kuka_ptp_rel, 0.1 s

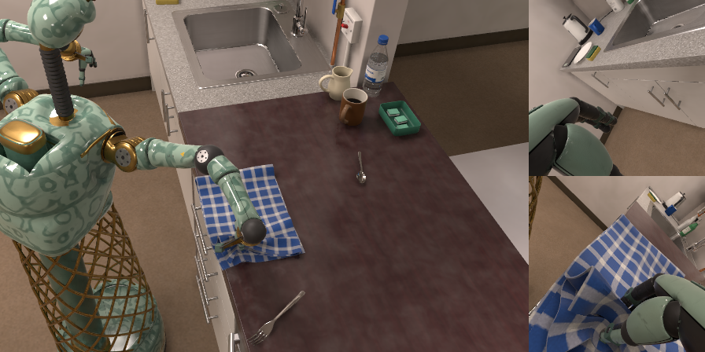R joints 154 66 -117 58 -116 110 19, 59 -516 15, 0 0 -100, 81 59 0, 4, tips 12 36 106, 17 55 105, 3 49 106. L joints 154 56 59 138 93 86 -87, 329 192 105, 0 0 -100, -94 -34 0, 81, tips 13 10 103, 18 -89 104, 3 -89 105. Torso joints 683. Camera -709 -927 1173, 63 30 -72, 48 -88 5

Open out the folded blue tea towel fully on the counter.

R: PTP_REL {A1 -0.04, A2 -0.06, A3 0.06, A4 0.09, A5 -0.04, A6 -0.03, A7 -0.03}
R: GRIP(0.0)
R: SET_thumb({thumb_x 2.0, thumb_y 14.3, thumb_z -9.1})
R: SET_index({index_x -1.0, index_y -9.5, index_z -5.1})
R: SET_middle({middle_x 0.0, middle_y -5.9, middle_z -3.0})
L: PTP_REL {A1 0.00, A2 0.05, A3 -0.02, A4 0.00, A5 -0.03, A6 0.01, A7 -0.03}
